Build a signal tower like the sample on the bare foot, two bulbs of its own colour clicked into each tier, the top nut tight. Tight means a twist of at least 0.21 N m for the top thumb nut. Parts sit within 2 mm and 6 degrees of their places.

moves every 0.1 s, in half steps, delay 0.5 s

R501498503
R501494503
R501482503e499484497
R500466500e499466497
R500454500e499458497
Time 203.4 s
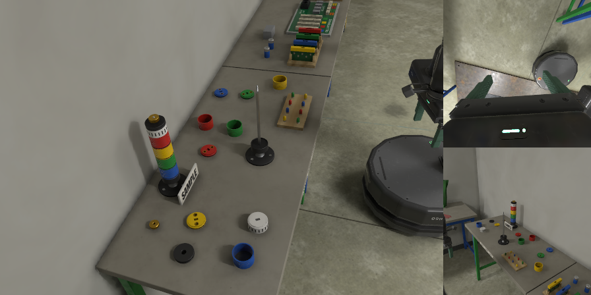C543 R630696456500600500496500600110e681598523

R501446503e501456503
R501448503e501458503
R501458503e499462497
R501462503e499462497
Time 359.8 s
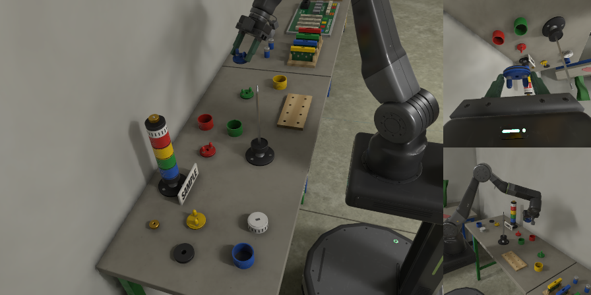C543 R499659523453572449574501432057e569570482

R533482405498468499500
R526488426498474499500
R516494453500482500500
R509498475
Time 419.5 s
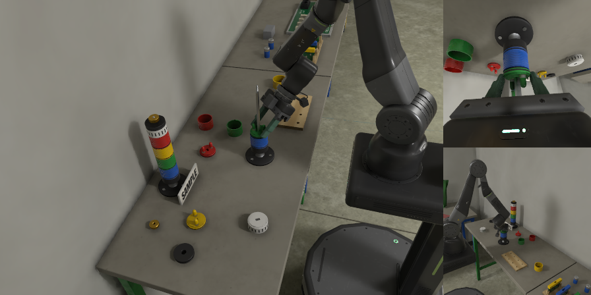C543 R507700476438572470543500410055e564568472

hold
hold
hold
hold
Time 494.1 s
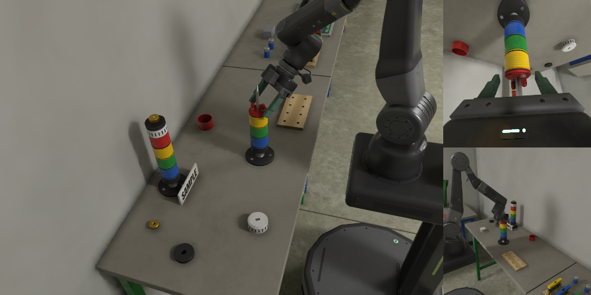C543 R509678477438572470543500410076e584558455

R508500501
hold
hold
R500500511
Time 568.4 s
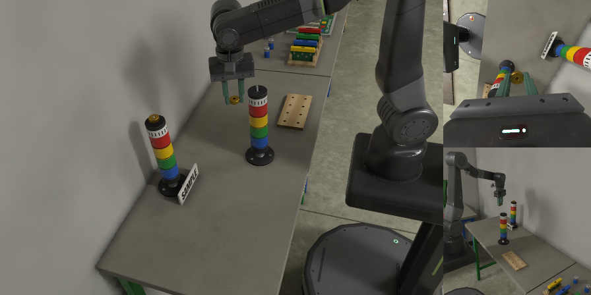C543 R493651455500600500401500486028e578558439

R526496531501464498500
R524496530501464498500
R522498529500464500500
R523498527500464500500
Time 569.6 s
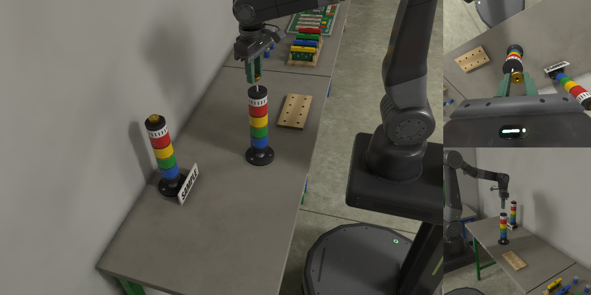C543 R508649475500600499442500418028e588556443

R500508500
R502506501
hold
hold
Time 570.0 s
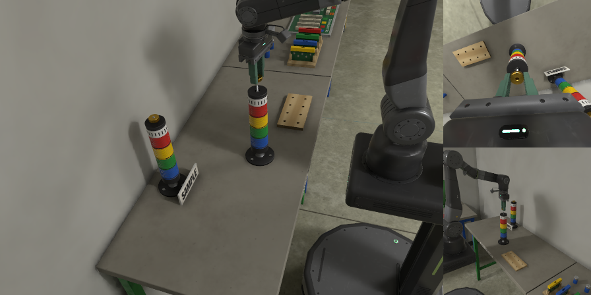C543 R509652476500600500448500415028e587557443

hold
hold
R501500498
hold
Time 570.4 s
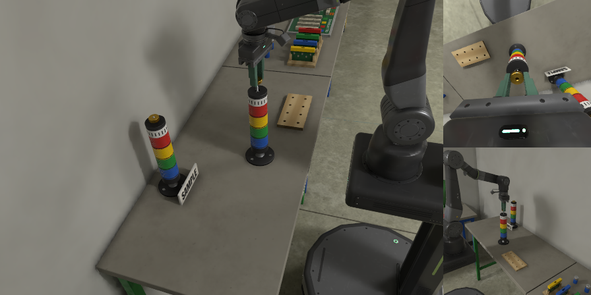C543 R509653477500600500447500415028e586557443

R501500498
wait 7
R500500500
hold
hold
R502500501
R502502501
R502504501
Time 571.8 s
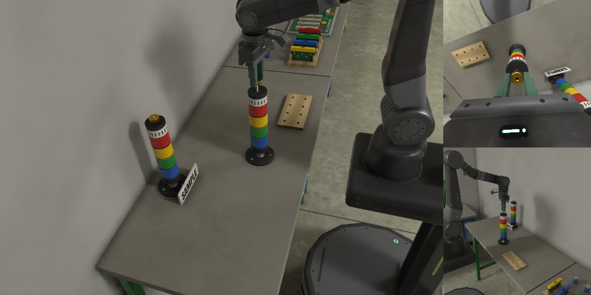C543 R509653476500600500447500415028e586557443

hold
R500502500
R500502500
R500502500
R503502499
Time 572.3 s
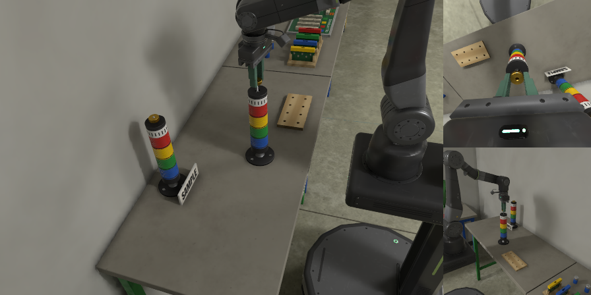C543 R509654477500600500447500415028e586557443

hold
hold
hold
hold
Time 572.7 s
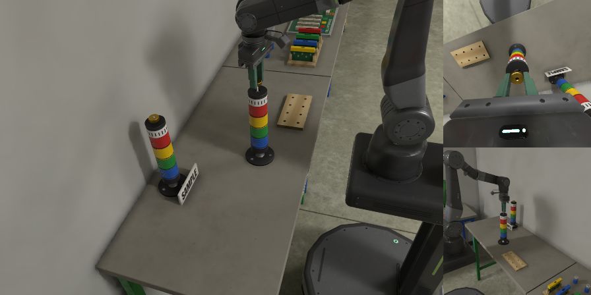C543 R508655477500600500447500415028e585557443

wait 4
R501500498
hold
hold
R502502501
hold
R503502499
R501502498
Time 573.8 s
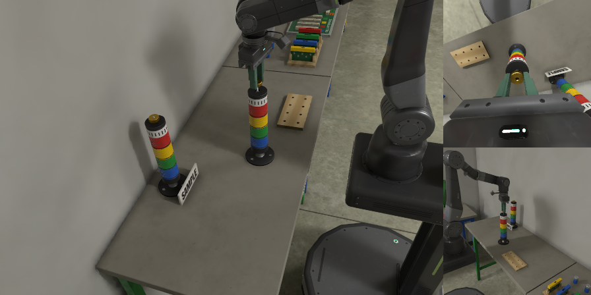C543 R508655476500600500447500415028e585557443

R501502498
R502502501
hold
hold
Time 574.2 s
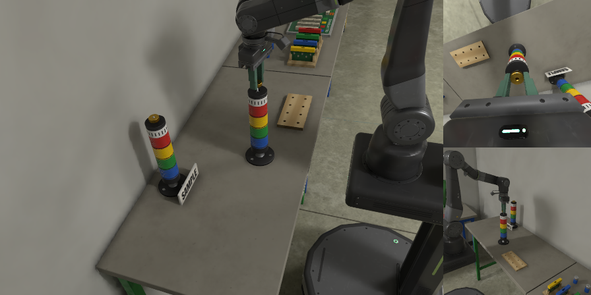C543 R508656476500600500447500415028e585557443

hold
hold
hold
hold
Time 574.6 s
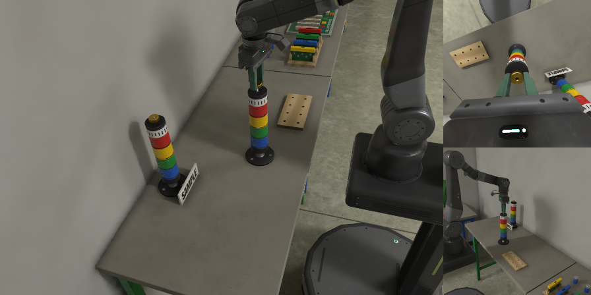C543 R509656476500600500447500415028e585557443

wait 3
R500500500
R503502499
R503502499
R501502498
R501504498
hold
R503502499
R503502499
R503502499
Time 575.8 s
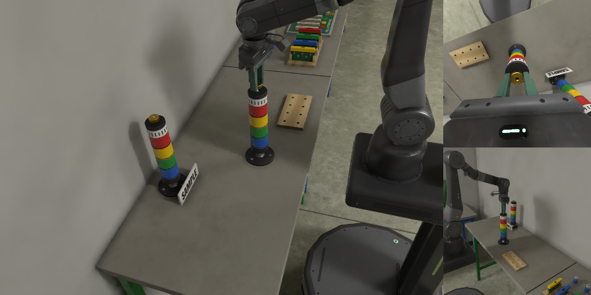C543 R509657476500600500447500415028e585557443

hold
hold
hold
hold
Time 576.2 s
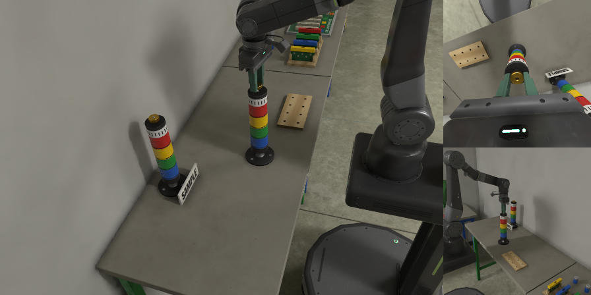C543 R508658476500600500447500415028e584557444

hold
hold
hold
hold
hold
R503500499
hold
R502502501
hold
R502504501
R503506499
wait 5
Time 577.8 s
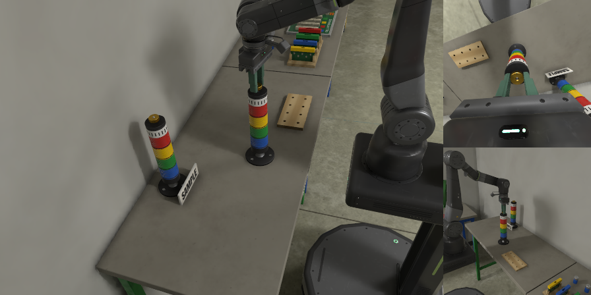C543 R508658476500600500447500415028e584557444

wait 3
R503506499498512499500
R503504499498528499500
R503502499500550500500
R503502499500570500500
R503500499498584499500
R502502501498594499500
R502502501500598500500
R502502501500598500500
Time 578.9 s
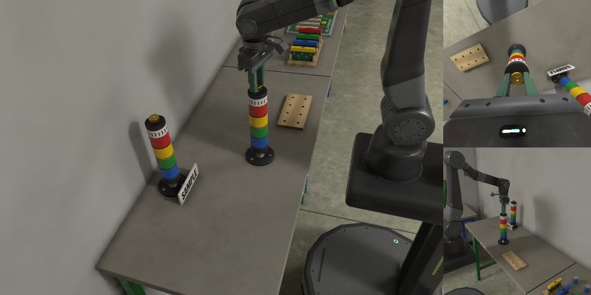C543 R508658476500600500435500424028e584557444

R502502501500598500500
R503502499500598500500
R503502499500596500500
R503502499500596500500
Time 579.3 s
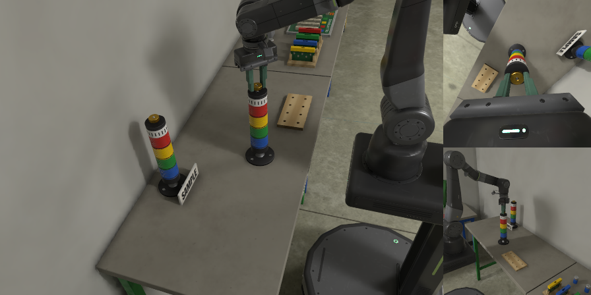C543 R509658476500600500401500489028e584557444

R503502499498598499500
R503502499498598499500
R502502501500598500500
R502502501500598500500
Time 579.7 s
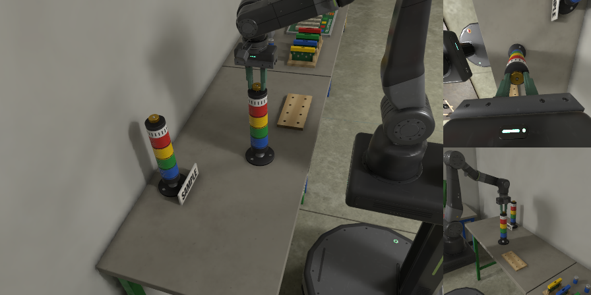C543 R509658476500600500414500551028e584557444

R502502501498598499500
R502502501498598499500
R502502501500598500500
R502502501500596500500
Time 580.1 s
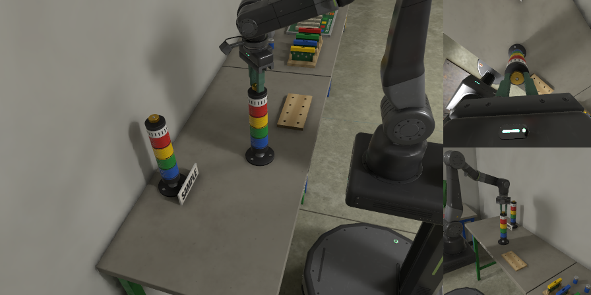C543 R509658476500600500472500596028e584557444

R502502501498596499500
R502502501500598500500
R502502501500598500500
R502502501500598500500
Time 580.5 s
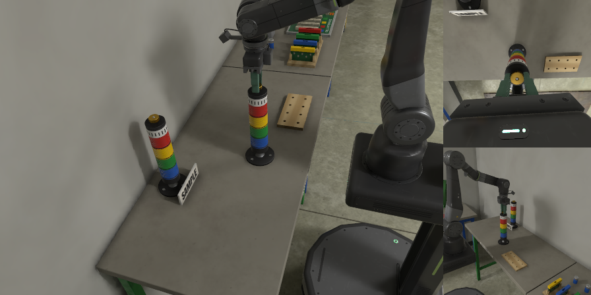C543 R508658476500600500553500585028e584557444

R502502501500598500500
R502502501500598500500
R502502501500598500500
R502502501500598500500
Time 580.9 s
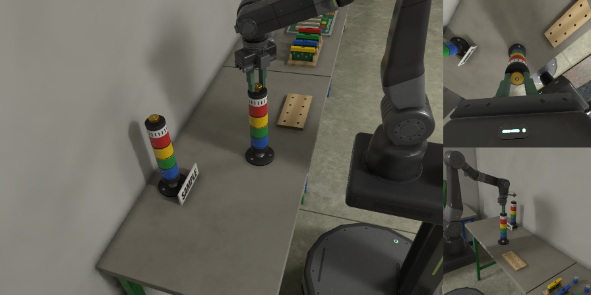C543 R508658476500600500593500536028e584557444

R502502501500598500500
R502502501500596500500
R502502501500588500500
R502502501500578500500
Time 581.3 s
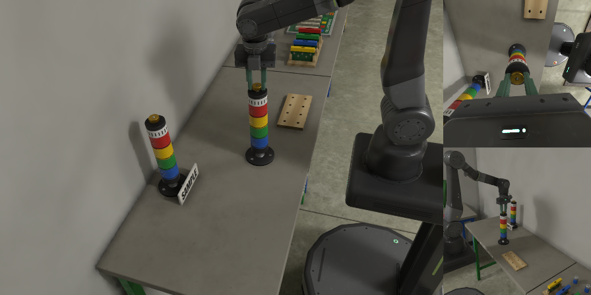C543 R508658476500600500593500463028e584557444

R502502501500558500500
R502502501500538500500
R502502501500518500500
hold
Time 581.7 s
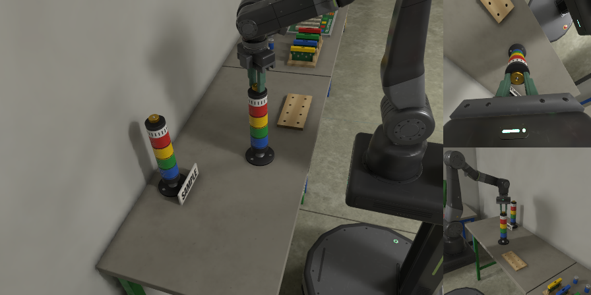C543 R508658476500600500544500410028e584557444

hold
hold
hold
hold
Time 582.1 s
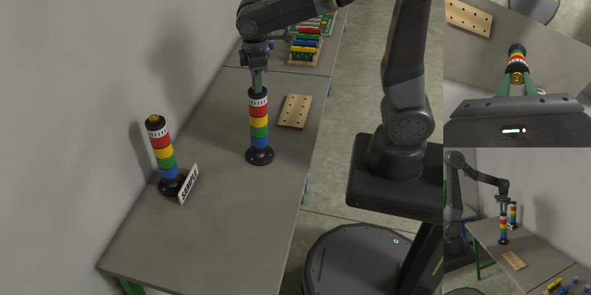C543 R508658476500600500507500400028e584557444

hold
hold
R502502501500500500514
R502502501500500500513
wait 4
R501498498500492500500
R501498498500476500500
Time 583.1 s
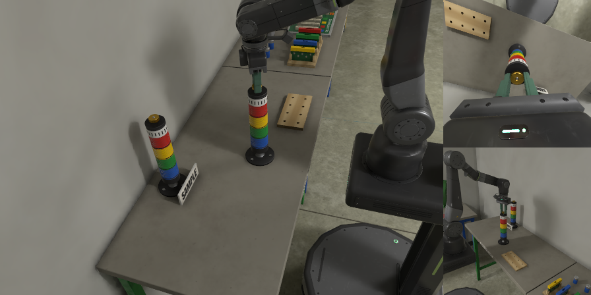C543 R509659476500600500506500400041e584557444

R502500501500454500500
R502500501500426500500
R502500501500406500500
R503498499500398500500
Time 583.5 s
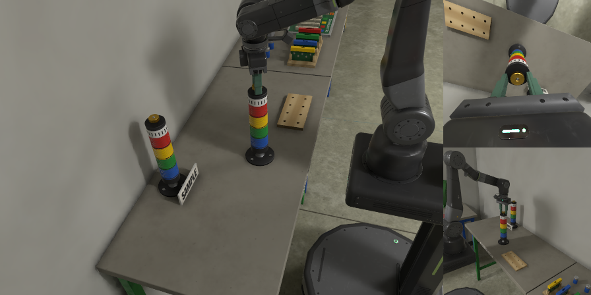C543 R508659476500600500508500400041e584557444

R503500499500398500500
R502500501500398500500
R500500500500398500500
R500498500500400500500
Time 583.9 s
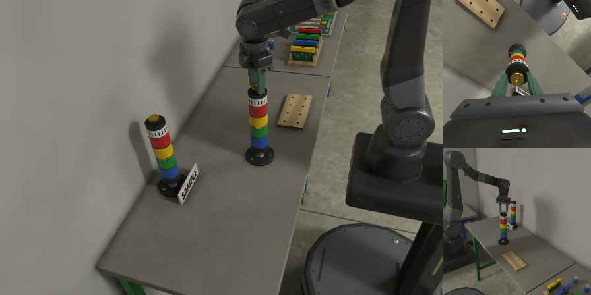C543 R508659477500600500557500418041e584557444

R500498500500400500500
R500500500500398500500
R501500498500398500500
R503498499500398500500
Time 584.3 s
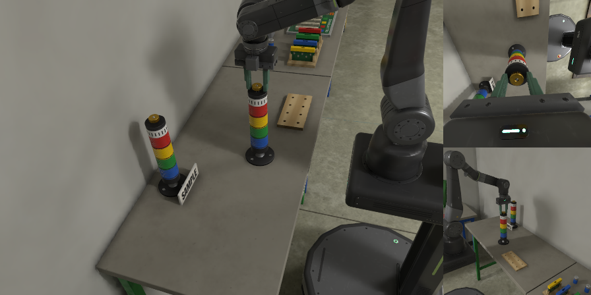C543 R509659476500600500598500483041e584557444

R503498499500398500500
R503500499500400500500
R503500499500400500500
R502500501500398500500
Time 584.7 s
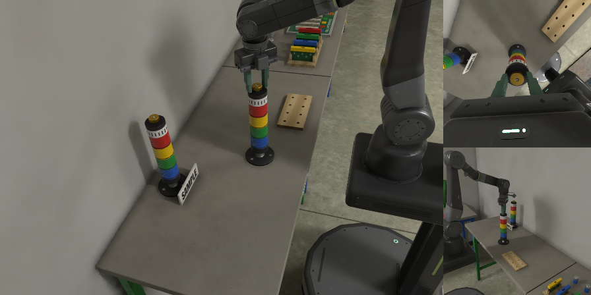C543 R508659476500600500582500557041e584557444

R502500501500398500500
R500500500500398500500
R500498500500398500500
R502498501500400500500
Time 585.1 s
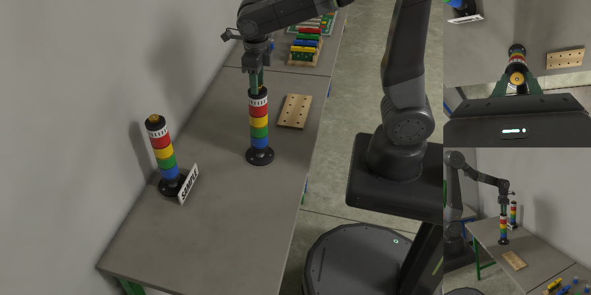C543 R509659476500600500519500598041e584557444

R503498499500400500500
R503498499502398501500
R501500498502398501500
R501500498500398500500
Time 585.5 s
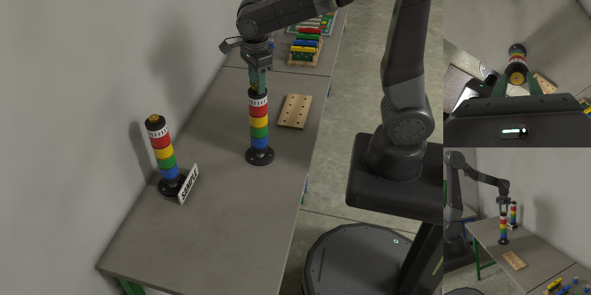C543 R509659476500600499444500583041e584557444

R500500500500398500500
R502498501500400500500
R502498501500400500500
R500500500499398502500
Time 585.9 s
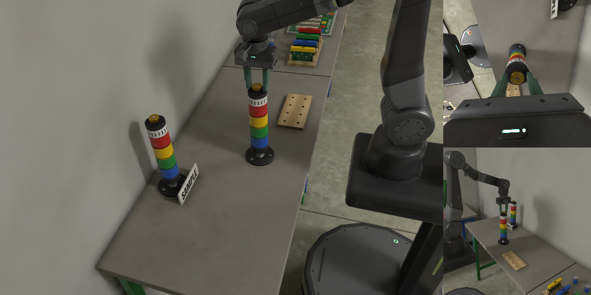C543 R509659476500600500402500520041e584557444

R500500500499410502500
R503498499500436500500
R503498499500462500500
R502498501500484500500
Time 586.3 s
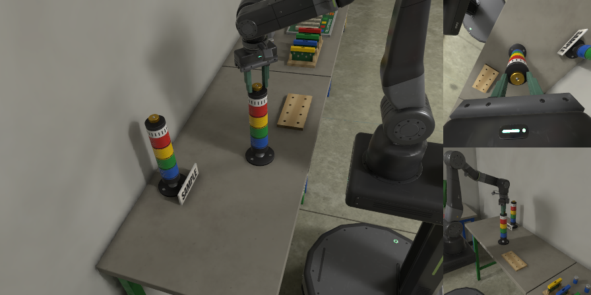C543 R509658476500600500422500437041e584557444

hold
hold
R501500498500500500460
hold
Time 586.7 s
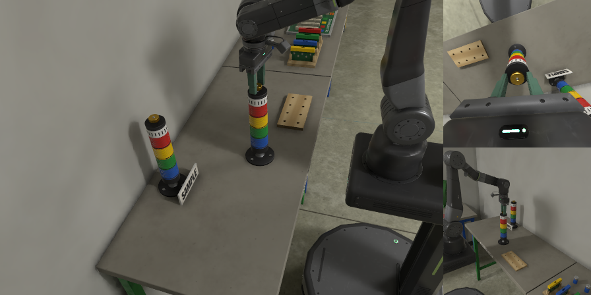C543 R509658476500600500454500411041e584557444

hold
hold
hold
hold
hold
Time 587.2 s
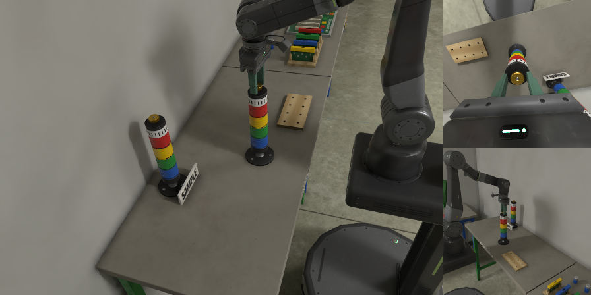C543 R509658476500600500456500410033e584557444

hold
R502500501500518500500
R502500501500538500500
R502500501500566500500
R502500501500590500500
R502500501500598500500
R502500501500600500500
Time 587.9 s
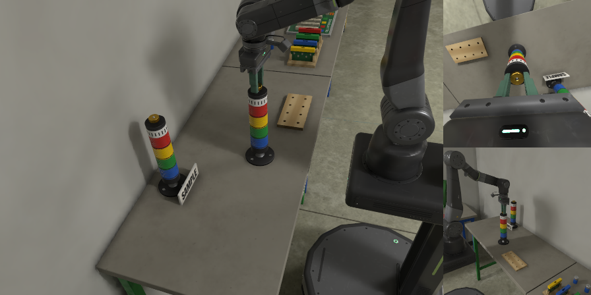C543 R509658476500600500451500413028e584557444

R502500501500602500500
R502500501500602500500
R502500501500602500500
R502500501500602500500
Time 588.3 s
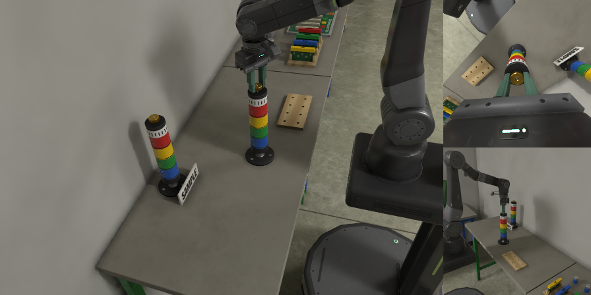C543 R509658476500600500410500457028e584557444

R502500501500602500500
R502500501500602500500
R502502501500600500500
R502502501500600500500
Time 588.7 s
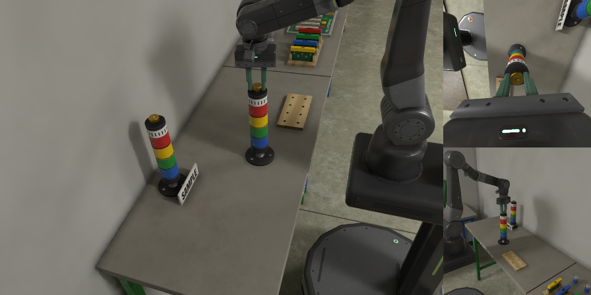C543 R509658476500600500406500534028e584557444

R502502501500602500500
R502502501500602500500
R502502501498602499500
R502502501498602499500
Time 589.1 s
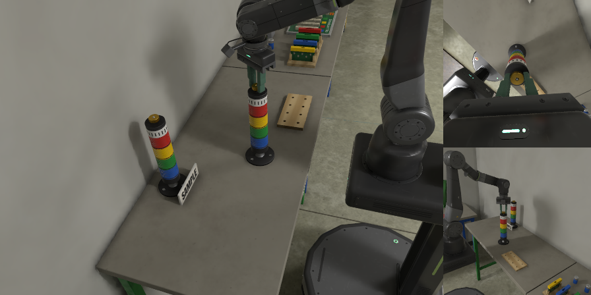C543 R508659476500600500456500590028e584557444

R502502501500602500500
R502500501500602500500
R502500501500602500500
R502500501500600500500
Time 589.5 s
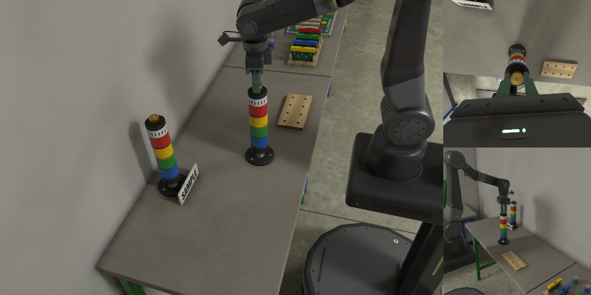C543 R508659476500600500533500595028e584557444

R500500500500600500500
R500500500500602500500
R502500501500602500500
R502500501500602500500
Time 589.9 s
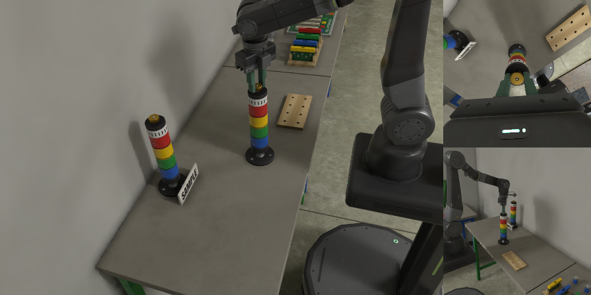C543 R508659476500600500590500544028e584557444

R502500501500602500500
R502500501500602500500
R502500501500602500500
R502500501500596500500
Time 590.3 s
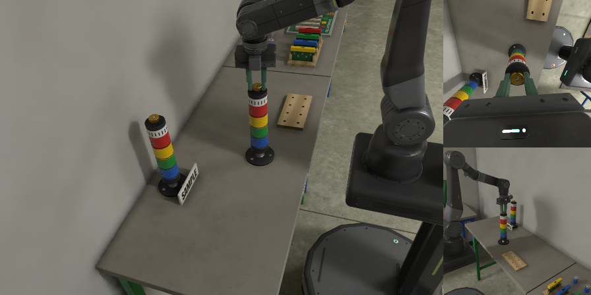C543 R508659476500600500595500469028e584557444

R502500501500574500500
R502500501500548500500
R502500501500524500500
R502500501500508500500
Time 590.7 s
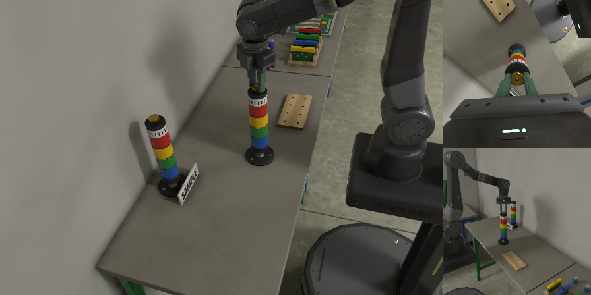C543 R508659476500600500545500411028e584557444

hold
hold
hold
hold
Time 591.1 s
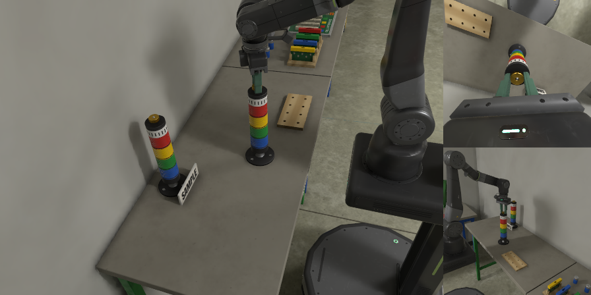C543 R509659476500600500506500400028e584557444

hold
hold
hold
R502500501500500500515
R502500501500500500513
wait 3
R501500498
R501500498500492500500
R500500500500476500500
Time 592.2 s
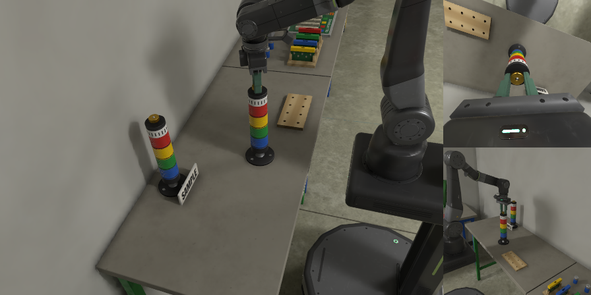C543 R509659477500600500506500400042e584557444

R500498500500454500500
R502498501500424500500
R503498499500406500500
R503500499500400500500
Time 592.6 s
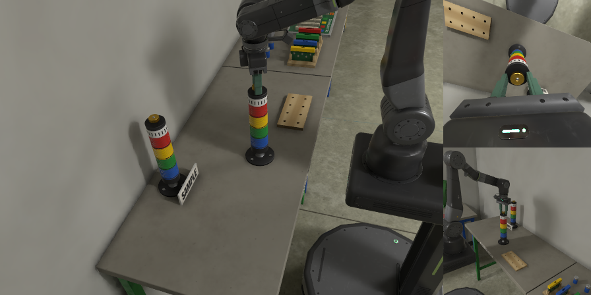C543 R509659476500600500508500400041e584557444

R501500498500398500500
R500500500500398500500
R502500501500398500500
R502498501500398500500
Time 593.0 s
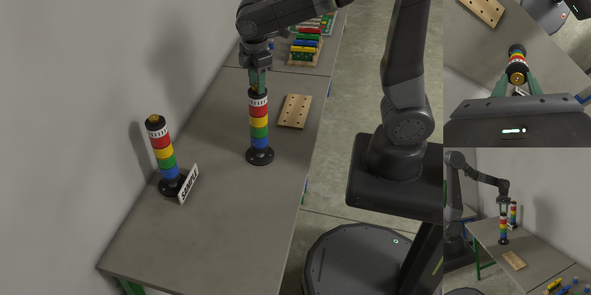C543 R508659476500600500557500418041e584557444

R503498499500400500500
R503500499500400500500
R500500500498398499500
R500498500498398499500
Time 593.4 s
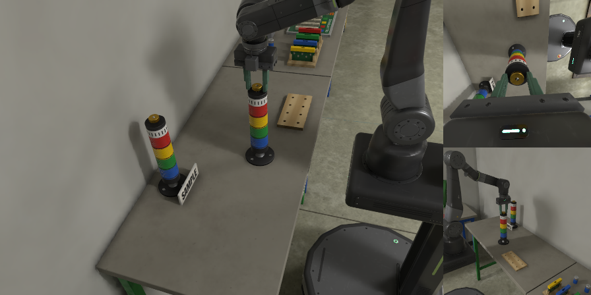C543 R508659476500600500598500483041e584557444

R502500501500398500500
R503500499500398500500
R501500498500400500500
R501498498499400502500
